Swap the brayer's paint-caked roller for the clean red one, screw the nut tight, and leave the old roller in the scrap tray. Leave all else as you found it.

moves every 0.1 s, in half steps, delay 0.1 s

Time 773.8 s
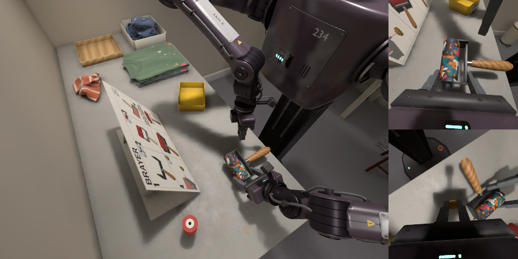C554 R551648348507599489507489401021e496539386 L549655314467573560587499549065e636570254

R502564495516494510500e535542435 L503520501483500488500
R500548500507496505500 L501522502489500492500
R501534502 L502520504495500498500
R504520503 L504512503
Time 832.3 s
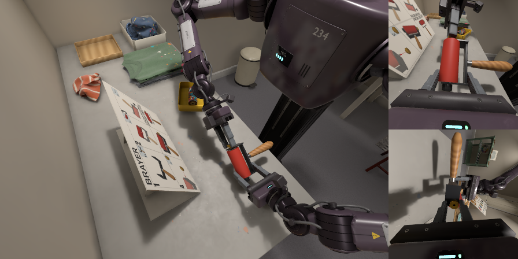C554 R536633330542550424557421480029e495575455 L548646316456542579587500549065e641568255

R502498504452444582500
R501498502455446583500
R501500502455446583500
R501500502453446584500
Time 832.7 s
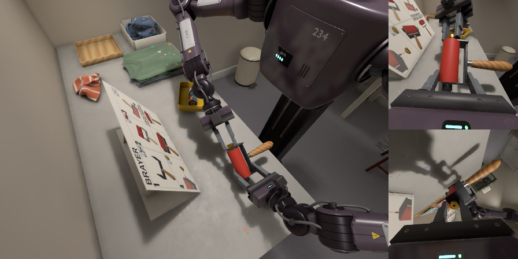C554 R536632330542550424591473532029e494573454 L548646316456542579587500549065e641569255

R502500504453446584500e492482493
R501498502455446583500
R501498502455444583500
R501498502452444582500
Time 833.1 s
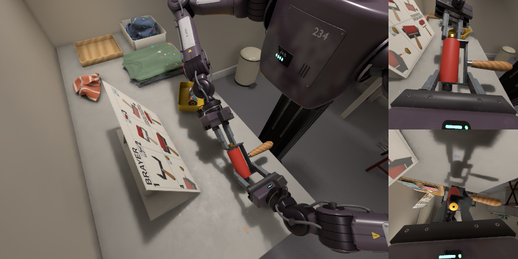C554 R536633330542550424564543564029e492570452 L548646316456542579587500549065e641568255

R501498502452446582500
R502500504453446584500e493484490
R502500504455446583500
R501498502455446583500
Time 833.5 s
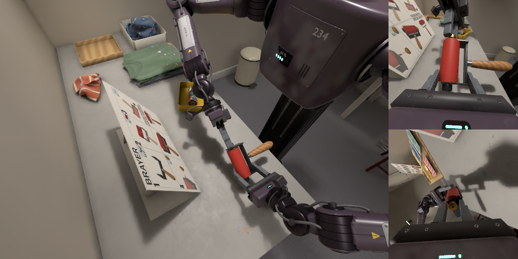C554 R536633331542550424494585553029e491567451 L548646316456542579587500549065e641568255

R501498502452446582500
R501500502452444582500e492482488
R501498502455444583500
R503498501455446583500
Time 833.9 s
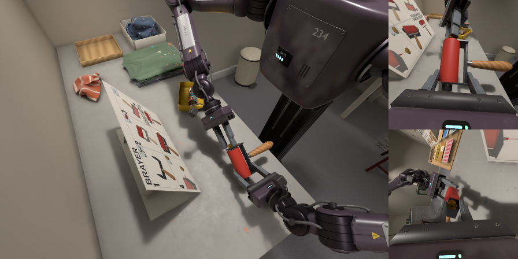C554 R536633330543549424436575513029e490564450 L548646316456542579587500549065e641568255

R503498501452446582500
R502500504452446582500e494482488
R500500504453446584500
R501498502453444584500
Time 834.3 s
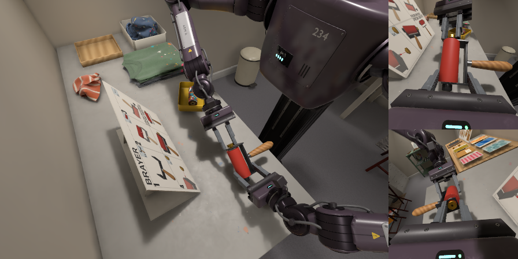C554 R536633331542550424411509456029e489560447 L548646316456542579587500549065e641569255

R503498501455444583500
R501498502456448581500
R501500502463456568500
R502500504472466550471e496488488
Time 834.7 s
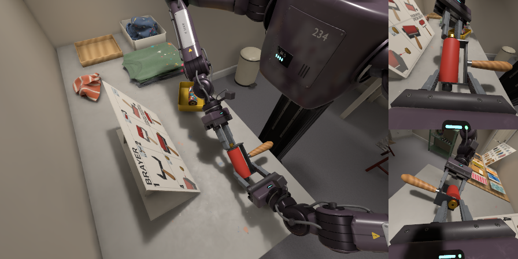C554 R536633330542550424449444435029e488557444 L548646316456542579587500549065e641569255

R501498502483480529500
R501498502495492512500
hold
hold
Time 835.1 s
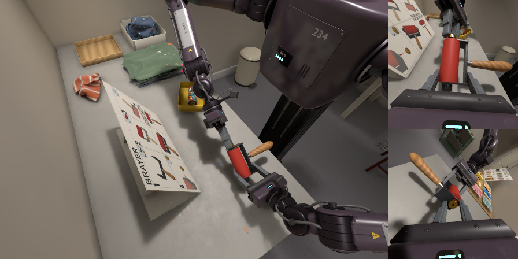C554 R536633330542550425470429436021e488555443 L548646316456542579587500549065e641569255

hold
hold
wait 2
R502500504514520470500
R502500504532540439500
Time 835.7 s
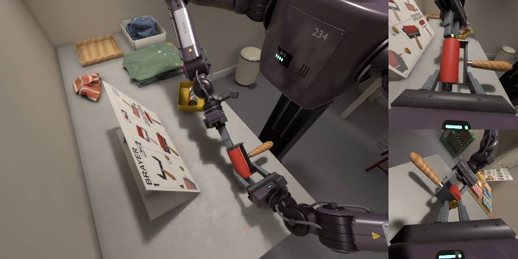C554 R536633330542550425466432435021e488555443 L548646316456542579587500549065e641569255

R499498503540550424500e504514512
R501498502544554419500
R500498500546556418500
R500498500545556417500
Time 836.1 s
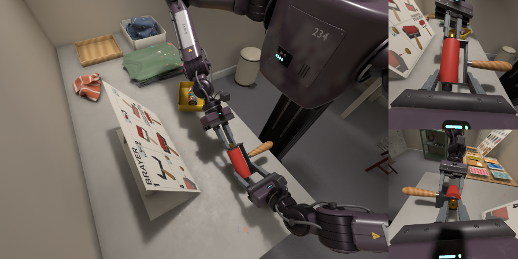C554 R536633330543550425414497449021e489560447 L548646316456542579587500549065e641568255

R498498501545556417500e505514509
R499498503546556418500
R498500501546556418500
R498500501546556418500
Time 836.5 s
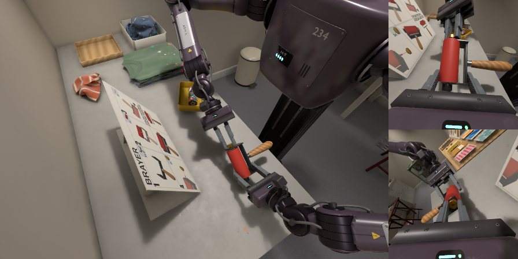C554 R537633330543549425422563496021e490564449 L547646316455542579587500549065e641568255

R498500501546556418500e504512507
R498500501546556418500
R496500502548556418500
R496500502548556418500
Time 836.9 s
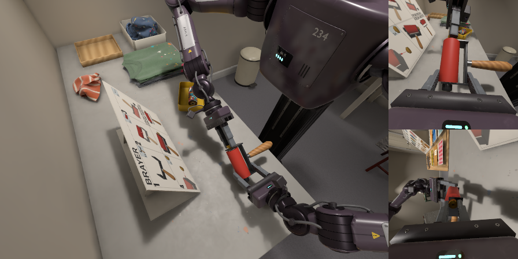C554 R537632330543549424473587541021e491566450 L547646316455542579587499550065e641569255

R496502502546556418500e504510504
R496502502547556420500
R496502502549556419500
R497502504548556418500
